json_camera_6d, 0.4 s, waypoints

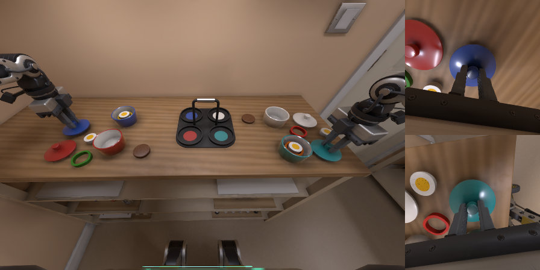R 428 36 453, 0 67 74, 12 74 -66, 21. L -502 -48 524, -1 67 74, -19 -73 66, 21. Base. Head 0 48. Camera 1276, 0 -67 -74
{"right": {"position": [0.428, 0.036, 0.453], "rotation": [0.992, -0.092, 0.082, 0.123, 0.738, -0.663], "gripper": 0.021}, "left": {"position": [-0.502, -0.048, 0.524], "rotation": [-0.982, 0.136, -0.129, -0.188, -0.731, 0.656], "gripper": 0.021}, "base": [0.000, 0.000, 0.000], "head": [-0.002, 0.840]}

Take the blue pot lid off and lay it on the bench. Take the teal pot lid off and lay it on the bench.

{"right": {"position": [0.428, 0.041, 0.458], "rotation": [0.992, -0.092, 0.082, 0.123, 0.739, -0.662], "gripper": 0.042}, "left": {"position": [-0.503, -0.042, 0.529], "rotation": [-0.982, 0.137, -0.129, -0.188, -0.733, 0.653], "gripper": 0.042}, "base": [0.000, 0.000, 0.000], "head": [-0.003, 0.839]}
